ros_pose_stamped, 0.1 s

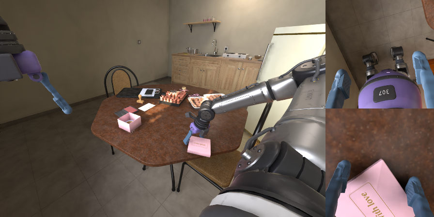R 337 -569 22, 24 -11 -96, -39 -92 0, 90. L 443 -51 352, 0 0 -100, 0 -100 0, 100. Camera 102 -67 492, 60 -65 -48, -74 -68 0
right_pose: {position: {x: 0.3369, y: -0.5694, z: 0.0216}, orientation: {x: 0.971, y: -0.199, z: 0.132, w: 0.028}}
right_gripper: {position: 0.0901}
left_pose: {position: {x: 0.4425, y: -0.0506, z: 0.3516}, orientation: {x: 1.000, y: 0.001, z: 0.000, w: 0.000}}
left_gripper: {position: 0.1000}

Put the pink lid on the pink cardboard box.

right_pose: {position: {x: 0.3240, y: -0.5433, z: 0.0216}, orientation: {x: 0.962, y: -0.242, z: 0.127, w: 0.031}}
left_pose: {position: {x: 0.4425, y: -0.0508, z: 0.3517}, orientation: {x: 1.000, y: 0.001, z: 0.000, w: 0.000}}
